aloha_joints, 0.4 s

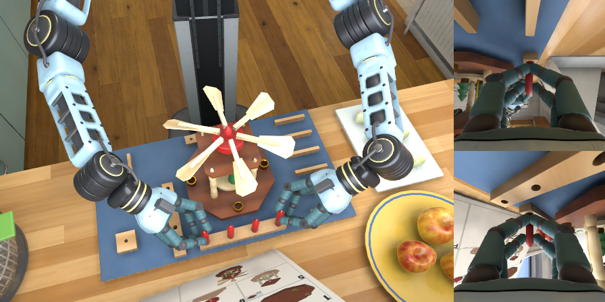R joints 64 19 -65 46 -78 51 31, 671 -48 58, 31 69 -66, -91 41 0, 0, tips 19 -5 130, 19 7 130, -19 13 131, -19 -12 131. L joints 59 23 -47 43 -83 71 13, 645 136 59, 17 -74 -66, 97 23 0, 0, tips 19 7 130, 19 -5 130, -19 -13 131, -19 12 131. Torso joints 783. Base. Camera 886 -4 738, -51 4 -86, 8 100 0
[1.022, 0.406, -0.812, 0.743, -1.444, 1.237, 0.223, 0.00, 0.019, 0.007, 0.130, 0.019, -0.005, 0.130, -0.019, -0.013, 0.131, -0.019, 0.012, 0.131, 1.110, 0.325, -1.137, 0.811, -1.364, 0.888, 0.541, 0.00, 0.019, -0.005, 0.130, 0.019, 0.007, 0.130, -0.019, 0.013, 0.131, -0.019, -0.012, 0.131, 0.783, 0.000, 0.000, 0.000]

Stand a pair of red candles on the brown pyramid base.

[1.019, 0.454, -0.812, 0.843, -1.443, 1.254, 0.289, 0.00, 0.019, 0.002, 0.128, 0.019, 0.003, 0.126, -0.019, -0.002, 0.126, -0.019, -0.001, 0.126, 1.124, 0.382, -1.141, 0.900, -1.370, 0.909, 0.592, 0.00, 0.019, 0.000, 0.128, 0.019, -0.002, 0.126, -0.019, 0.001, 0.127, -0.019, -0.001, 0.126, 0.783, 0.000, 0.000, 0.000]
